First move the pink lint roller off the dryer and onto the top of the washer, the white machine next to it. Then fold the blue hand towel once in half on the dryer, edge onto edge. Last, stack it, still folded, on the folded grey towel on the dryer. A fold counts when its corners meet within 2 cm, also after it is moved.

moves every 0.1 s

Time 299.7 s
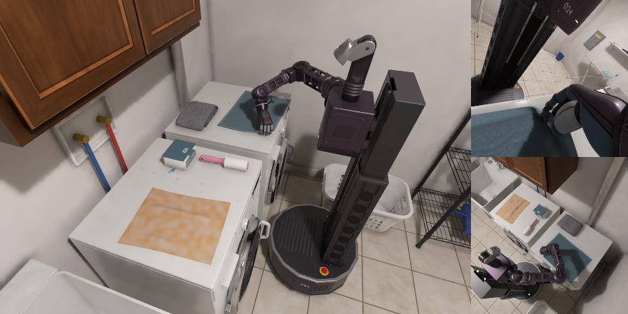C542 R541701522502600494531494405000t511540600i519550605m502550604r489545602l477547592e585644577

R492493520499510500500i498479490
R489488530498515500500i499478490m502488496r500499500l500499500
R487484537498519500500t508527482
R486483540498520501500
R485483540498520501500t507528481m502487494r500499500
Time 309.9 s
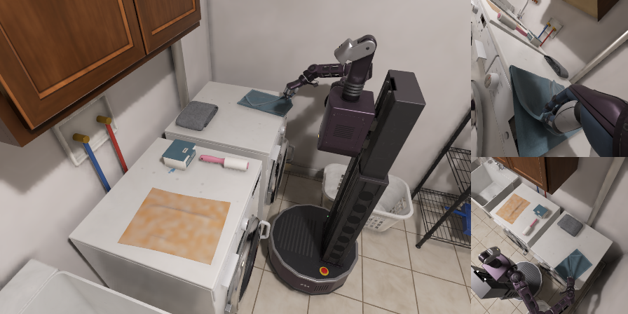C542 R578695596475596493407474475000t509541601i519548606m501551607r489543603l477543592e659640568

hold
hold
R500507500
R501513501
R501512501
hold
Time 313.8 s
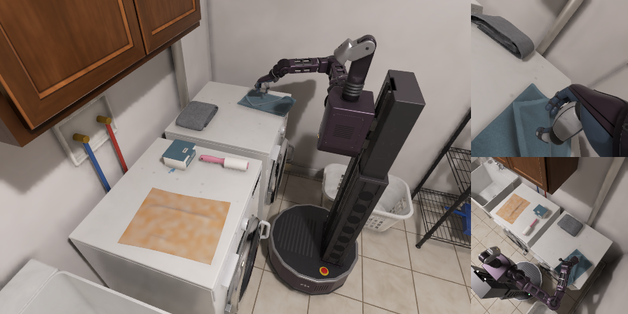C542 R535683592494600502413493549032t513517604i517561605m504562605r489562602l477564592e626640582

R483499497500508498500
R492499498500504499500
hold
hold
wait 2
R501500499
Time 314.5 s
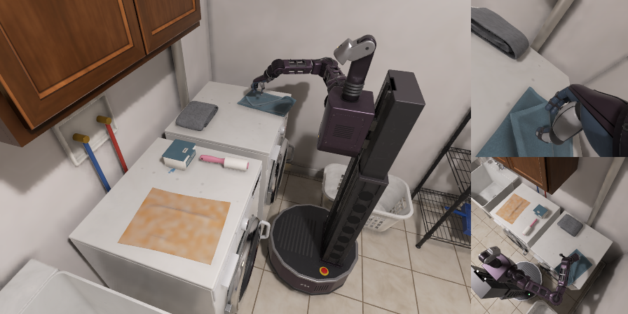C542 R531682592496600503417495555032t513517604i517561605m504562605r489562602l477564592e620643583

hold
R501500499
hold
hold
R499502499499504500500
R497505499499508499500
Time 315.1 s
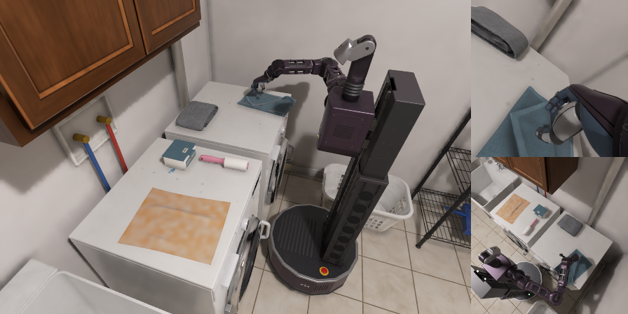C542 R531683592496600502418495558032t513517604i517561605m504562605r489562602l477564592e620643583

R495509499498513498500
R494512499498517497500e483504501
R493514499497520497500e479507500
R493514500497520497500e477508499
R493517499497519497500e477511498
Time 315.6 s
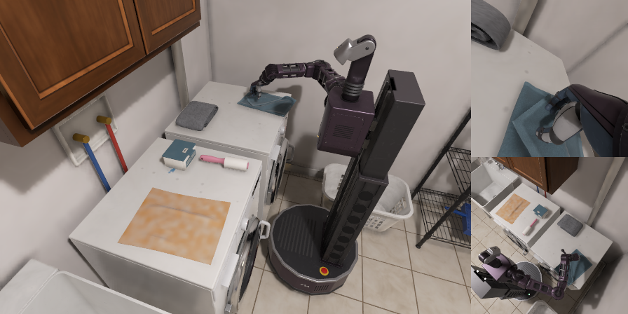C542 R528689592500600498438502579032t513517604i517561605m504562605r489562602l477564592e612646583

R494519499497517497500e479508498
R496522499498512498500e487504499
R498522499499507499500e491503499
R500516499e498500500
Re500500500
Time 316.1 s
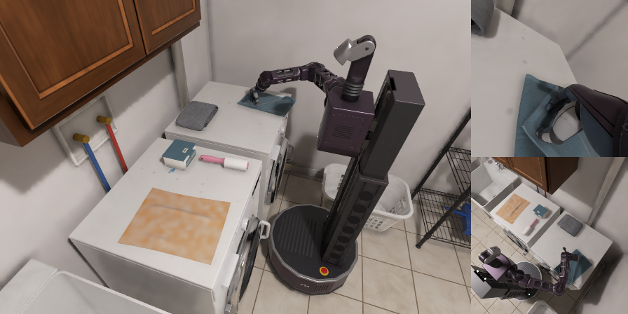C542 R527698592502600495451505587032t513517604i517561605m504562604r489562602l477564592e605648582

Rt500504500i500499500r500495500l500495500
Rt500509498i500496499m500499500
Rt501514497i500493499m500497500
Rt501517495i500491498m500495499r500497500l500498500
R500501499t503526490i500485496m500492498r500497500l500498500
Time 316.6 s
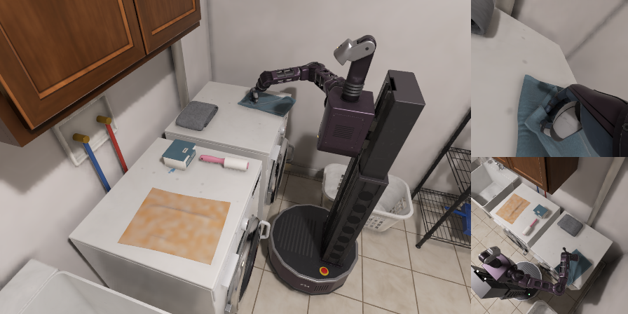C542 R527698592502600495451505587012t513532601i517555604m504558604r489557602l477559592e605648582

R500501500t504529485i500482494m500490497r500497500l500497500
Ri500484495m500491498r500497500l500496500
Rt503520488i499484494m500492498r500496500l500496500
Rt503520488i499483494m500492499r500496500l500496500
Rt503522487i499481493m500492498r500496500l500496500
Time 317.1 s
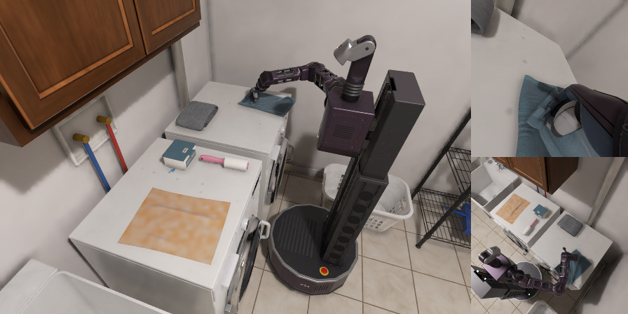C542 R527699592502600495451505587000t514540599i517552604m504552603r489551602l477553592e605648582

Rt504522486m500491497r500497500
Rt504523485i500480492m500490497r500496500l500496500
R500501499t504524484i500479491
Rt505525484r500497500
Ri503479491m501491496l500498500
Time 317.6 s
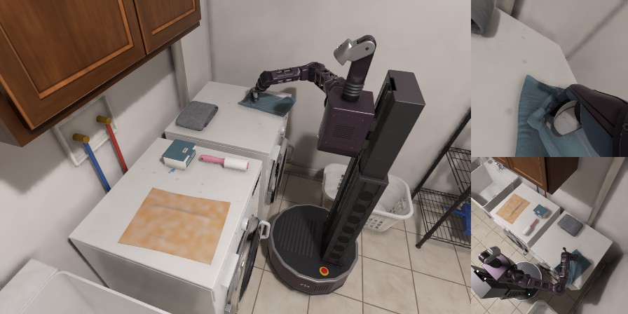C542 R527699592502600495451505587000t514540600i516551605m503549604r489547602l477549592e605648582

R501499499i501478491m501491496r500498500
R501493500t504526483i499477490m501491496l500498500
R500486502m501491496r500498500
R500481504501500499500i499476489m501490496e500490501
R501481504t503527482r500498500l500499500e499488501
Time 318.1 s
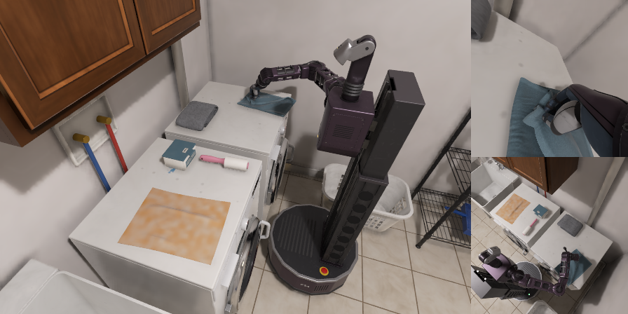C542 R527694593503600496451505587000t515540600i519551605m503546604r489545602l477546592e606647582

R501487502l500499500e501490501
hold
Ri498475489m501491496l500499500
Rr500499500
Rt503528481l500499500
Ri499474488l500499500
R498497504500498501500r500499500l500499500
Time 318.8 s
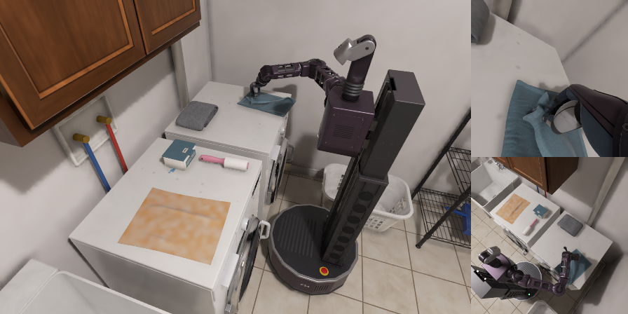C542 R527691594503600496451505587000t515540601i517551606m503546604r489543602l477545592e606644582

R496492512501496501500t504529480i499474488m501490495l500499500
R494489521502494502500
R493489528503493503500l500499500
R495494531504492503500r500499500
R498500532504491503500
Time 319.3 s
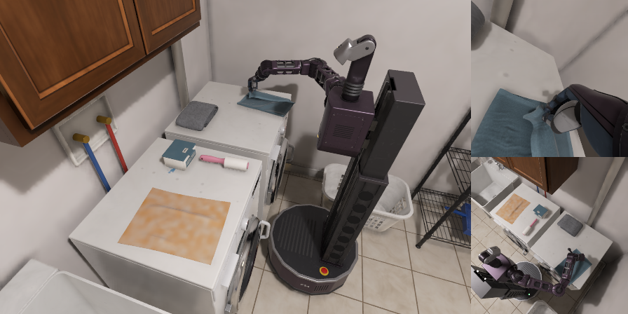C542 R524688606500600500441500581000t515540601i518551606m504546604r489542602l477543592e606643582

R501508530503491502500i498473487
R503513528502492502500
R504516525502493502500
R504515521503494502500
R503511515502496502500
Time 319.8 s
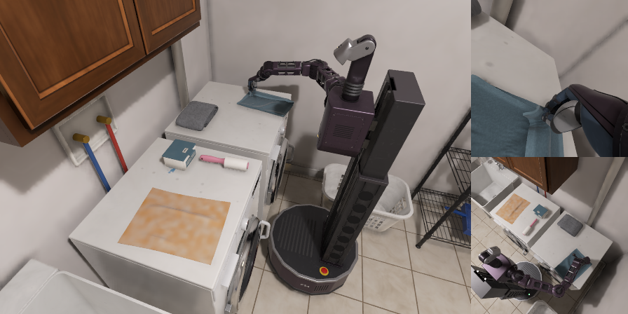C542 R525694619497600503432495573000t516540601i519551606m504546605r489541602l477543592e608645582

R502505507501498501500
hold
hold
hold
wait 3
R503500505500501500500
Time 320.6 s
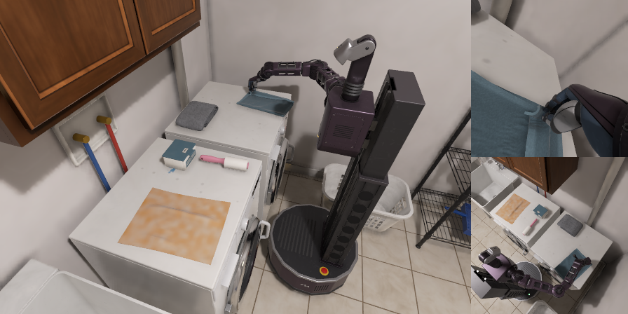C542 R526695620496600504431495572000t516540601i519551606m504546605r489541602l477543592e608646582

R506501512
R508501516501502500500
R508500516501503500500
R506499510
hold
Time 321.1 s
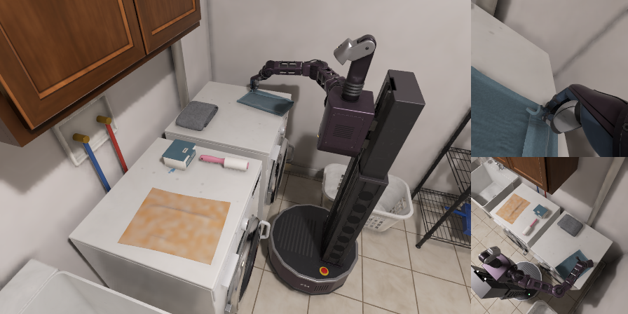C542 R529696627496600504434494575000t516540601i519551606m504546605r489541602l477543592e609646582

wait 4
Rt502524485i497477490m500493496r500502500l500502500
R500499500t499506496i498491496m499502499r500510501l499507501
R500499500499500500500t497484503i498506499m499513501r499518500l500518500
Rt496477503i498510499m499514500r500516500l500515500
Rt497474503i499511499m500516501r501509499
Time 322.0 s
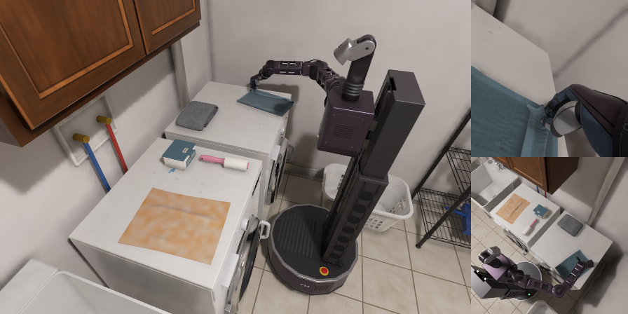C542 R529696627496600504434495575013t514530603i517555605m503555605r489556603l476557592e608646582

Rt499485501i500507500m500507500r501506500l501507499
Rt500495500i500502500
Rm500499500r500503500
Rt500501500l500501500
hold
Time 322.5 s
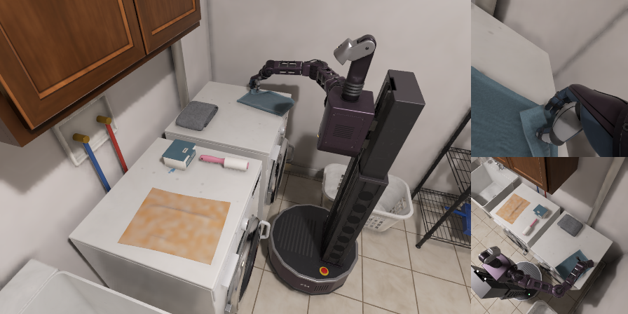C542 R529696627496600503434495575033t513516604i517562605m503562605r490562602l477564592e608646582

hold
hold
R501498498
R500489497
R499479494501498500500
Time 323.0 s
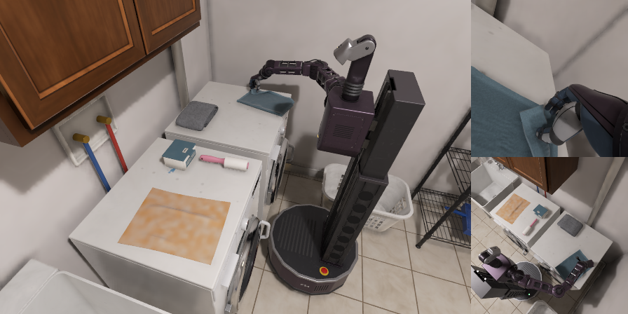C542 R529695627496600503434495575033t513516604i517562605m503562605r490562602l477564592e609645582

R495471482501495500500
R492470468501491499500
R488481454500488499500
R485493446500486500500e503494501
R485503444500485500500e500499500
